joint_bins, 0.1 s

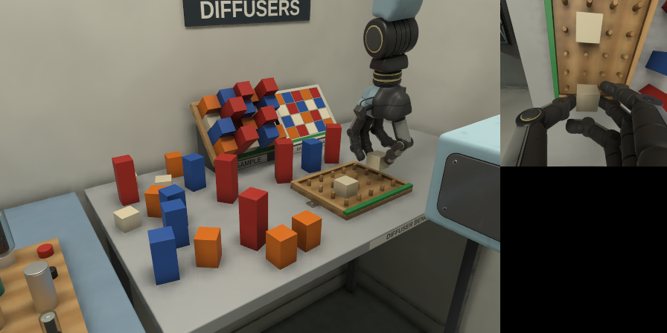R joints 15 39 -7 126 -8 11 -13, 547 -216 949, 3 -12 -99, 100 1 3, 32, tips 0 -23 175, 30 37 178, 0 32 181, -30 -17 149. Torso joints 655. Base. Camera 23 512 1286, 77 -50 -40, -55 -83 -2

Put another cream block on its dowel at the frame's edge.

129 130 128 128 128 126 128 29 128 128 128 128 128 128 128 128 128 128 128 128 128 128 128 128
